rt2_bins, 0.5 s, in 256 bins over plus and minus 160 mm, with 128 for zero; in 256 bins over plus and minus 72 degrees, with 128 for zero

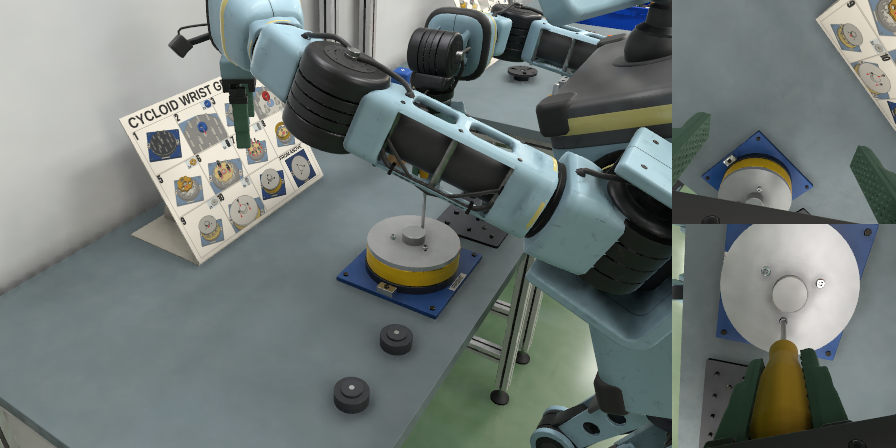R 392 -19 192, -1 0 -100, 90 43 -1, 27. L 617 188 302, 0 0 -100, 60 -80 0, 110. Base. Camera 12 855 688, 46 -70 -54, -84 -54 0

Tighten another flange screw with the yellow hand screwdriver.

0 128 128 128 128 127 112 254 128 128 128 128 128 128 1 128 128 128
